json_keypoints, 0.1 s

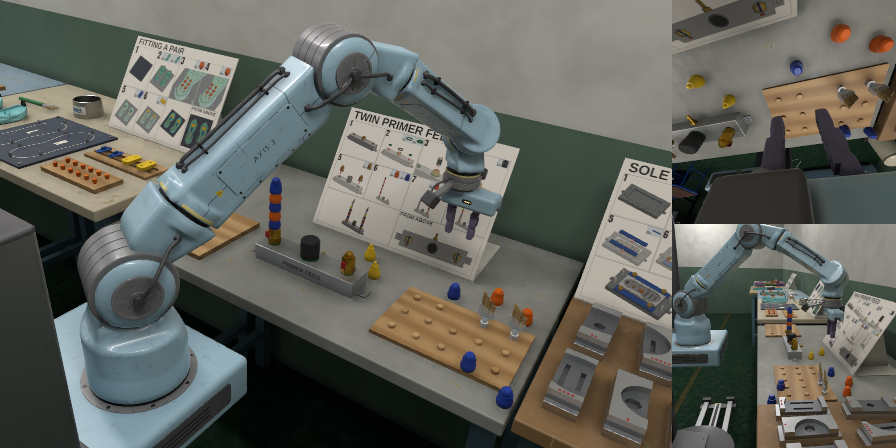R 602 -263 160, 0 0 -100, -1 -100 0, 32. Base. Camera -341 -562 662, 76 45 -47, 54 -84 7
{"arm": {"points": [602.1, -263.5, 280.3, 602.2, -237.2, 160.4, 601.8, -289.2, 160.3]}, "base": [0.0, 0.0, 0.000]}

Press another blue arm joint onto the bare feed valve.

{"arm": {"points": [606.9, -281.2, 248.7, 607.3, -255.2, 128.7, 606.9, -307.2, 128.7]}}
